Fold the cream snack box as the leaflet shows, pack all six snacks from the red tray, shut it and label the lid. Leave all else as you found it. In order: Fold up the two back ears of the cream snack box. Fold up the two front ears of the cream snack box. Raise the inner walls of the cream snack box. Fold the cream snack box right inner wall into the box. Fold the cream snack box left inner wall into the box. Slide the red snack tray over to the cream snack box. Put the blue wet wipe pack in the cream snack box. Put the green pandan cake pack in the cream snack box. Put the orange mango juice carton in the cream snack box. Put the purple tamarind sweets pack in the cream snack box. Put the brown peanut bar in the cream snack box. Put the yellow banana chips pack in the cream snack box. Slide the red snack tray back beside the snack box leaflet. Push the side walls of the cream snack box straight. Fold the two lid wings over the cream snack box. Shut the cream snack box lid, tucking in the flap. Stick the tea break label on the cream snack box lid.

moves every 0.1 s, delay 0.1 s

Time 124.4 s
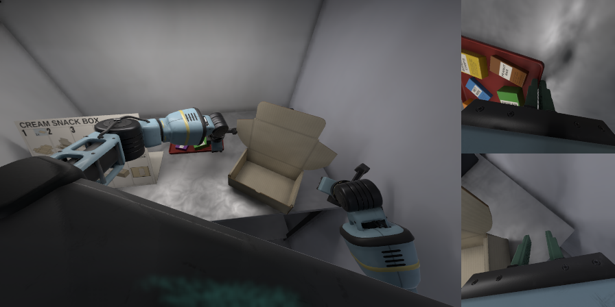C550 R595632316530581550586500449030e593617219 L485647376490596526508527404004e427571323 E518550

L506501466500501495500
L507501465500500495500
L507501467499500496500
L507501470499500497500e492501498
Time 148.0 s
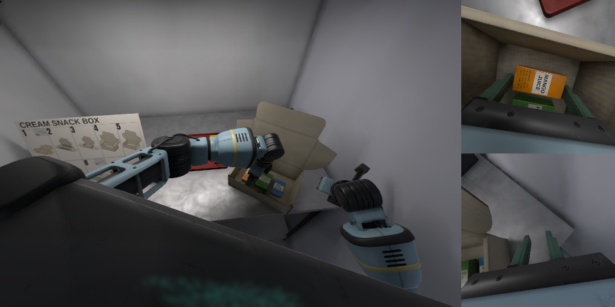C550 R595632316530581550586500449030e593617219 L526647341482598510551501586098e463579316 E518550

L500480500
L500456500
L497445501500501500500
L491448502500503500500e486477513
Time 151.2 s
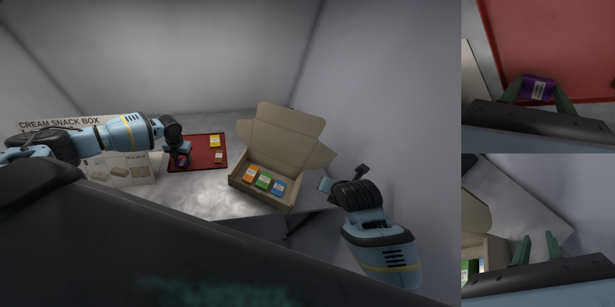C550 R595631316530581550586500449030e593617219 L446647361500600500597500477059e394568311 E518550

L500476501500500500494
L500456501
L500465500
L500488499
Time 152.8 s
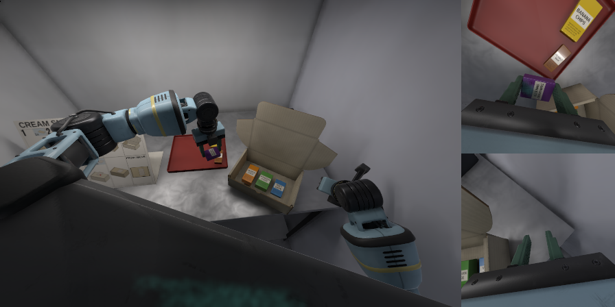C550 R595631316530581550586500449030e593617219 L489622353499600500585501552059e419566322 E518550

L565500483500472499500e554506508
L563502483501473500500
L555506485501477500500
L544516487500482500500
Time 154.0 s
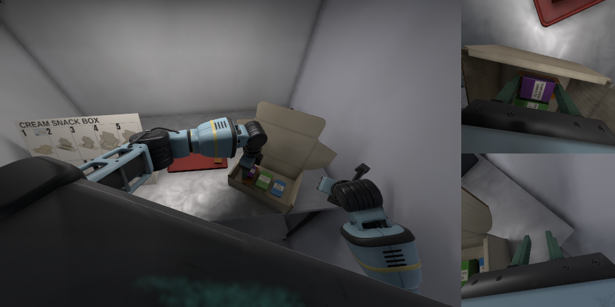C550 R595632316530581550586500449030e593617219 L522642343500600500551500586068e449578320 E518550

L500475500
L499454502
L489452507499498499500
L474465512498496498500e474483508
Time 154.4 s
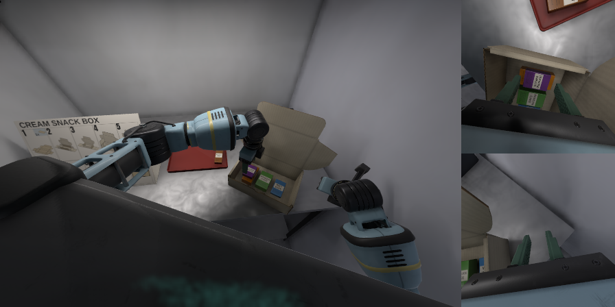C550 R595632316530581551586500449030e593617219 L520627344500600500550500586068e446572323 E518550

L453481522498493497500e456489504
L439493530498490496505e445495498
L438501533498487495500e448499494
L447505533497485494537e458500492
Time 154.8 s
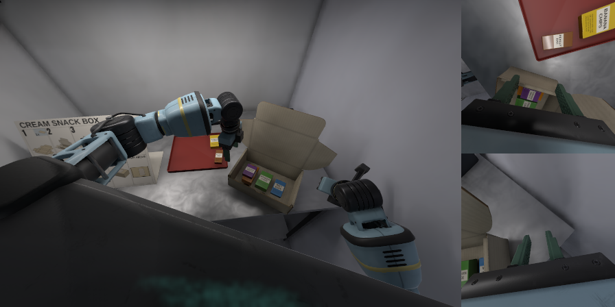C550 R595632316530581550586500449030e593617218 L498622356507600498538500593073e425569323 E518550

L465515534497480491500
L482524533498477489500
L493519520499484492500
hold
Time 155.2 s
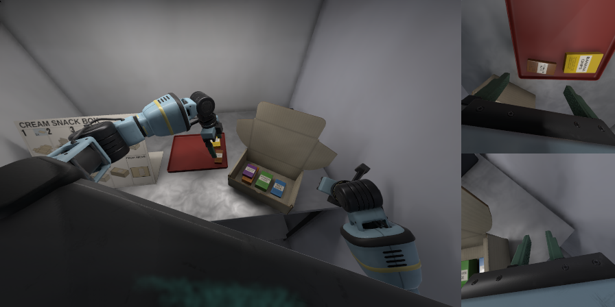C550 R595632316530581550586500449030e593617218 L488629369520598497511500599110e418572320 E518550

L501500501
hold
hold
hold
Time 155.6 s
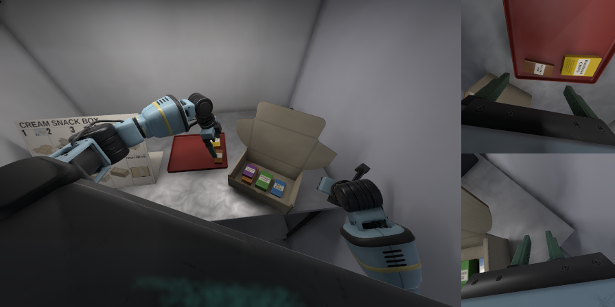C550 R595632316530581550586500449030e593617219 L488629369521598498510500599110e418573320 E518550

L500516500500498500481
L500532500500496500500
L499535499
L500526500500499500500
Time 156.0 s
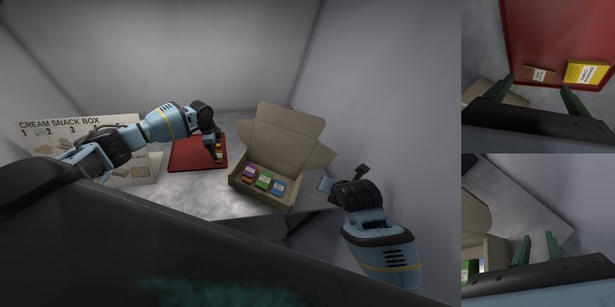C550 R595632316530581550586500449030e593617218 L488639369521598498507500600091e419577318 E518550

L500522500
L500520500
L500512501
hold
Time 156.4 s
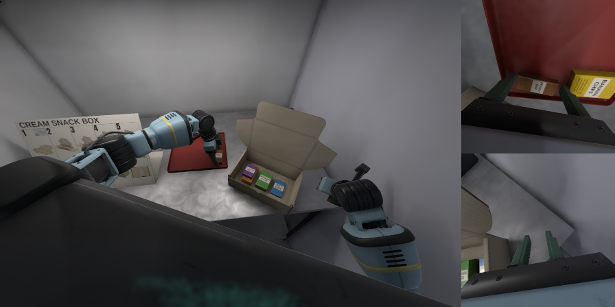C550 R595632316530581550586500449030e593617219 L488647369521598498507500600091e421580317 E518550

hold
L500500500500500500483
hold
hold
hold
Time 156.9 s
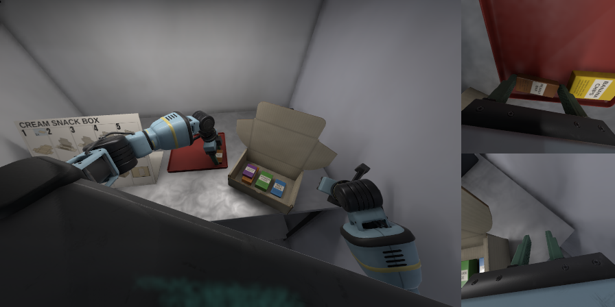C550 R595632316530581550586500449030e593617219 L488647369521598498507500600079e421580317 E518550

L500496500
L500476499500500500494e493488504
L500458499e489481506
L500467499
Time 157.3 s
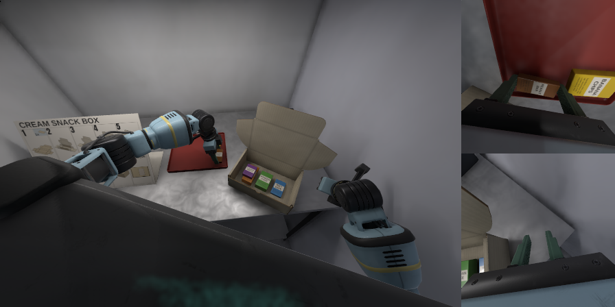C550 R595632316530581550586500449030e593617218 L488640369521598499506500600079e419576319 E518550

L500489499
hold
hold
hold
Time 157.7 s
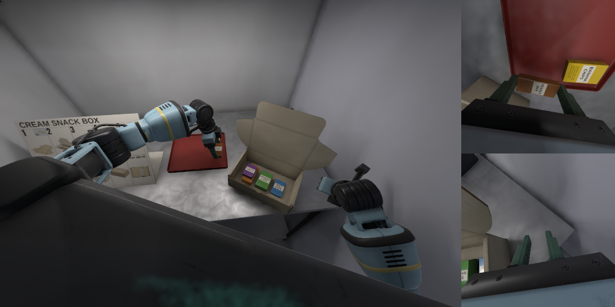C550 R595632316530581550586500449030e593617218 L488635369521598498506500600079e418575319 E518550

hold
L501477498500502500500
L502458494500505500500
L506464484500513500500
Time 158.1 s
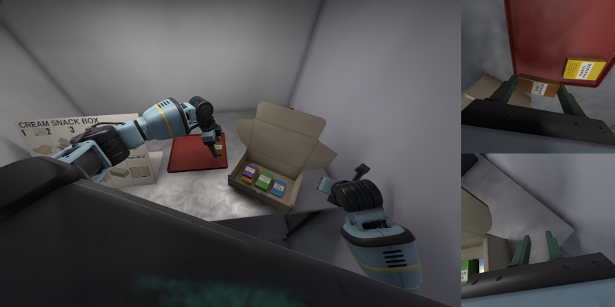C550 R595631316530581551586500449030e593617218 L488626368521598498510500600079e417572320 E518550

L512486472500521500500
L525496470500520500500
L538497471500513500500e520500505
L552498468499509500500e533501507
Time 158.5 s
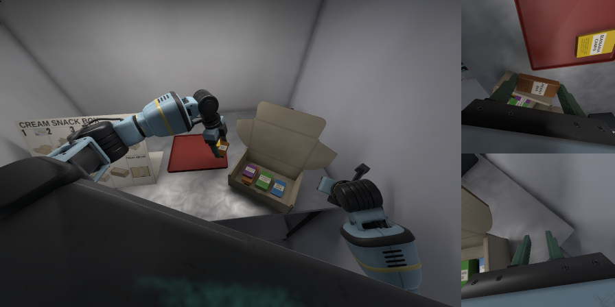C550 R595632316530581550586500449030e593617219 L498622356519598493535500594079e421571321 E518550

L561499466500507500500e543504507
L560501468500506500500e546506504
L556500471500505500500e545504502
L553500473500504499500e545502499
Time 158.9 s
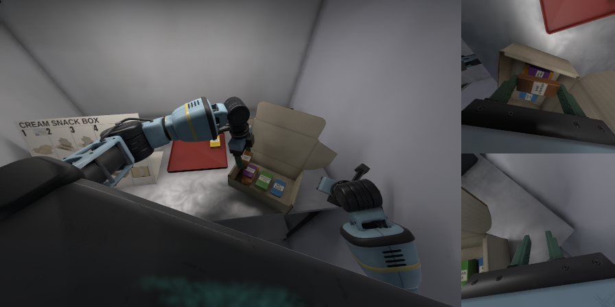C550 R595631316530581551586500449030e593617219 L523622342518598491544500590079e439573323 E518550

L552502473500504499500e546502496
L553500473500505499500e547500494
L551503473500505500500e548500492
L540513479e538504490
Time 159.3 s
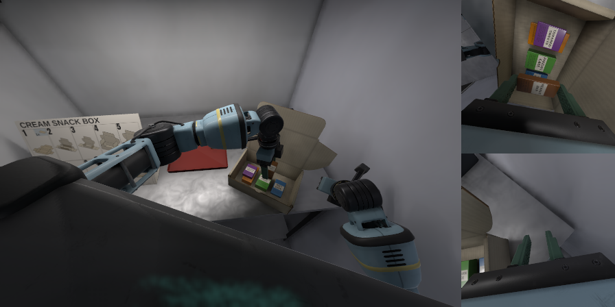C550 R595632316530581550586500449030e593617218 L545623329518598489550501587079e460573320 E518550

L526523486501502500500
L511537494
L502543499
L499538500500500499500
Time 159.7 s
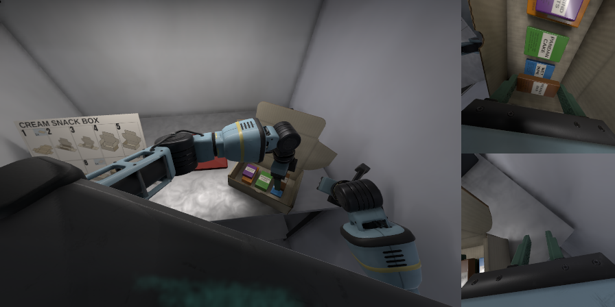C550 R595631316530581550586500449030e593617219 L552637325517598489551500586079e467579314 E518550

L500527499500500499514
L500514500500500500509
hold
hold
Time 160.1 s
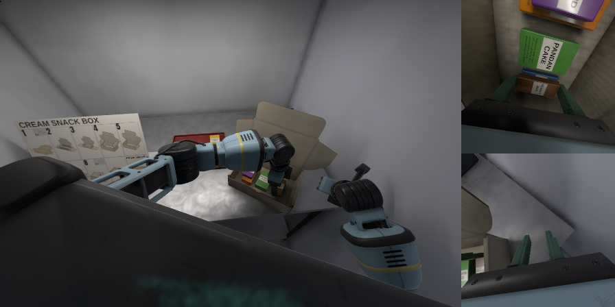C550 R595631316530581550586500449030e593617219 L552644325517598489552500586079e468582312 E518550

hold
hold
L500496500
L500476500e497488507
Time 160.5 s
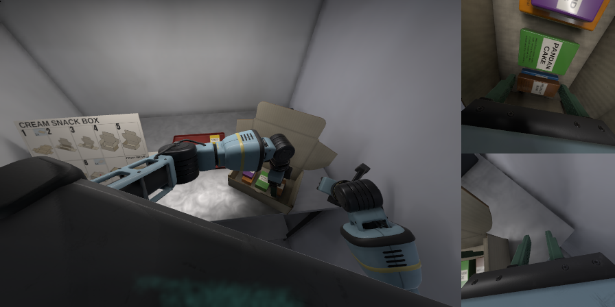C550 R595631316530581550586500449030e593617219 L552643325517598489552500586088e467582313 E518550

L499454501e495479512
L494448504501501500500e491477514
L484457508501503501500e485481514
L466473518501506502500e473487514
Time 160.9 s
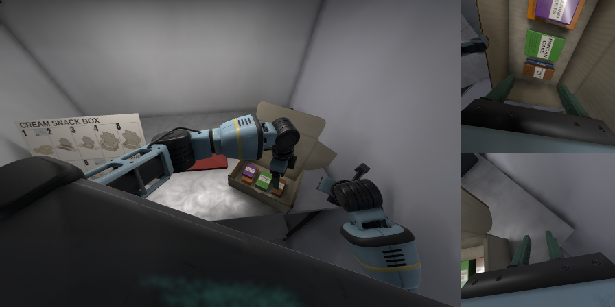C550 R595632316530581550586500449030e593617219 L549624327517598490553499585088e463573318 E518550

L449489527502508503500e461492513
L440499532502510504500e455494510
L439500533503511504500e455493508
L439499533503511504500
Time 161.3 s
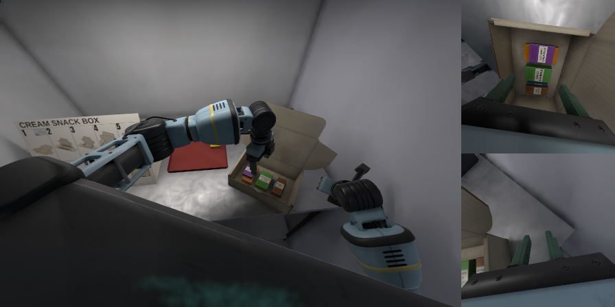C550 R595632316530581550586500449030e593617218 L525621340511599492565499576088e445570323 E518550

L437499534503511504500
L435499538504512505500
L436501541504514505500
L448503543505516505500e477488500
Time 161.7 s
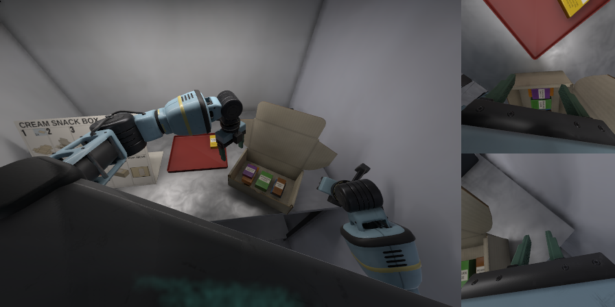C550 R595631316530581551586500449030e593617219 L498621357504600496578499563088e427567324 E518550

L463505545507518505493e493488502
L477507552509523506500e508491504
L485511558511527506500e519495505
L488515560512528505500e523498504
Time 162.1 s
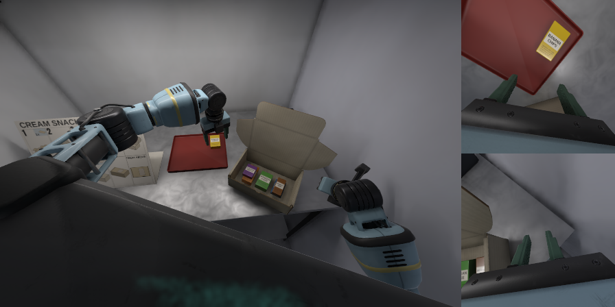C550 R595632316530581550586500449030e593617218 L486624379497600508594500534081e429563325 E518550

L488514556512525504500
L493509535508516502500
L498504512504506501500
L501500502
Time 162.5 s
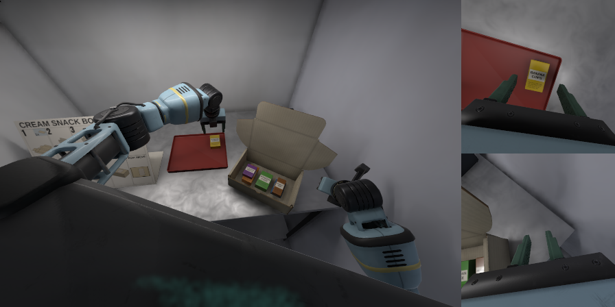C550 R595632316530581550586500449030e593617218 L483628395498598520599500510081e435563326 E518550

hold
hold
hold
hold
L501517499500500500482
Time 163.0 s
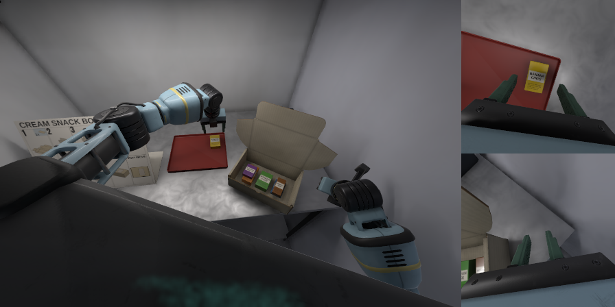C550 R595632316530581550586500449030e593617219 L483628395497598521599500511081e435563326 E518550

L501533499500501500500
L501536499
L501526501
L500522501
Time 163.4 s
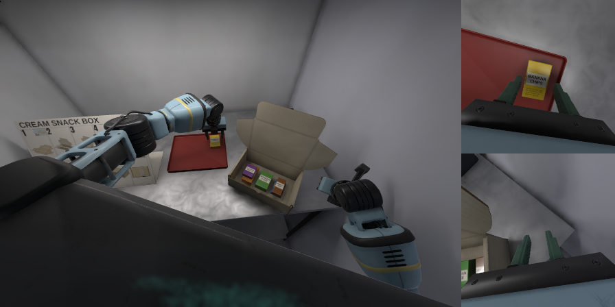C550 R595632316530581550586500449030e593617218 L484641395497598521600501510063e439570324 E518550

L499520500
L499512500
hold
hold
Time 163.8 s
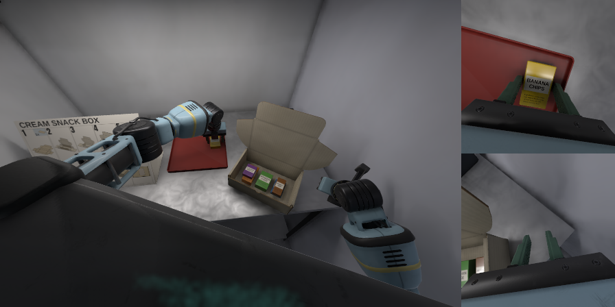C550 R595632316530581550586500449030e593617219 L483647395498598521600500510063e441572323 E518550

L500500499500500500482
hold
hold
hold
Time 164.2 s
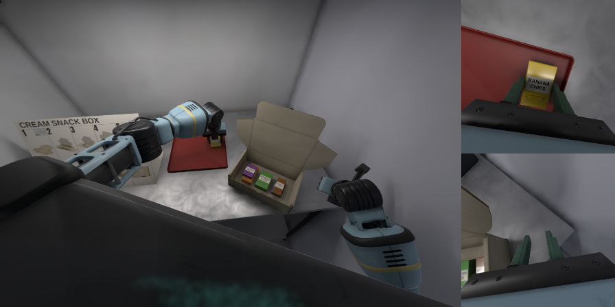C550 R595632316530581550586500449030e593617219 L483647395498598521600500510051e441572323 E518550

L500497500
L500477500500500500494
L501458501e483479507
L500466500e489482505
Le497494501
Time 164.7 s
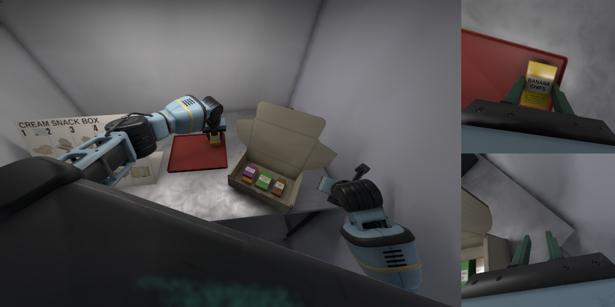C550 R595631316530581550586500449030e593617219 L484635395498598522600500510050e436566325 E518550

hold
L501501500
hold
L500499500
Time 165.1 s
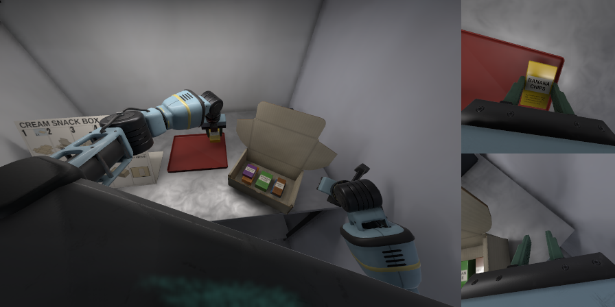C550 R595632316530581550586500449030e593617219 L484635395498598521600500510050e436566325 E518550

L500498498
L504490485500505500500
L507481470500510500500
L508476460500512500500
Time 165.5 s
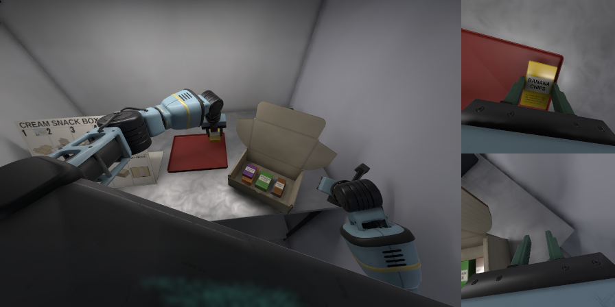C550 R595632316530581550586500449030e593617218 L485632390499598521600500505050e429565325 E518550

L510477451499515500500
L513480445499518500500e471492496
L518487448499516500500e483494497
L524493455499514500500e497498500
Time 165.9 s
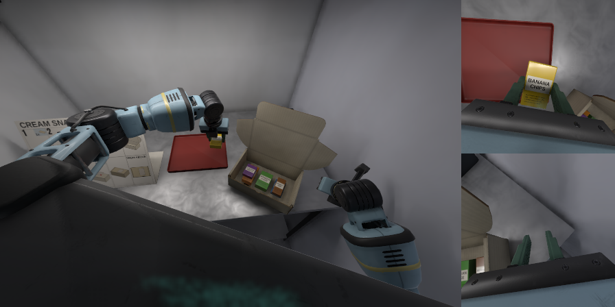C550 R595632316530581550586500449030e593617219 L489623369504598521598500482050e418562323 E518550

L537497459499513500500e515502503
L549500460499512500500e530505506
L556500464500510500500e541505506
L558502468500509500500e546506505
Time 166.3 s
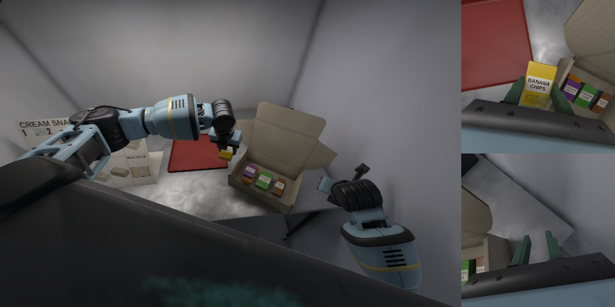C550 R595632316530581550586500449030e593617219 L506622351507598520593500464050e429564325 E518550

L557501471500509500500e549504502
L554502471500508500500e548504499
L549504474500507499500e544504496
L541513478500506499500
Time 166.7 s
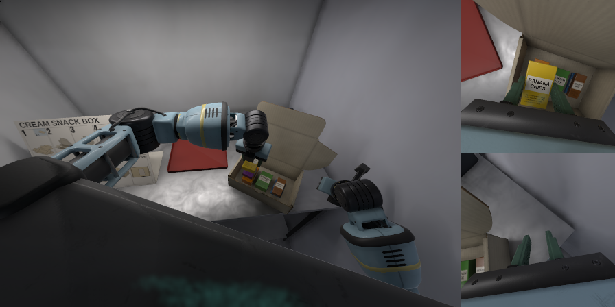C550 R595632316530581550586500449030e593617219 L530622338509598519588501453050e449566324 E518550

L525527487500504499500
L509540495500502500500
L501538500
L500528500500500500514
